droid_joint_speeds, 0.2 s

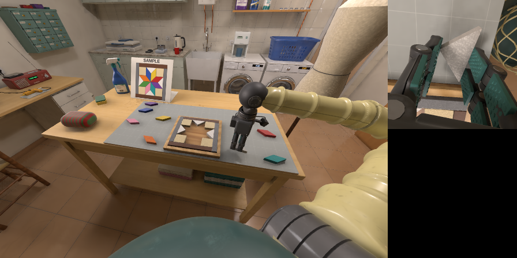R joints 153 85 44 143 -74 -96 11, 416 -361 933, 0 0 -100, -71 70 0, 36. Torso joints 505. Base. Head -22 41. Camera 127 -34 1361, 70 -28 -66, -38 -93 0

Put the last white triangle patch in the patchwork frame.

[-0.22, -0.62, 0.16, -0.13, 0.20, 0.44, 0.02, 0.71, -0.001, 0.000, 0.000, 0.00, 0.00, 0.00]
